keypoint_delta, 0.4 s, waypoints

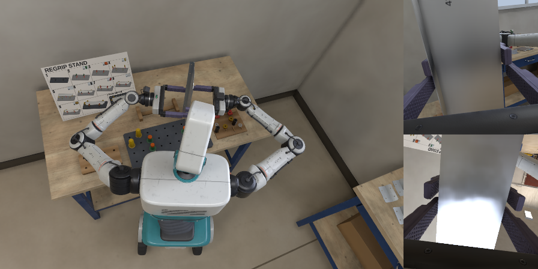R 85 975 725, -100 0 -1, 1 0 -100, 111. L 96 1005 723, 100 0 0, 0 0 -100, 128. Base. Camera 1328, 13 87 48, 99 -15 0

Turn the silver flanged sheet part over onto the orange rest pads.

R500499499500498490499499510 L359487469524552563446573552 B500500500
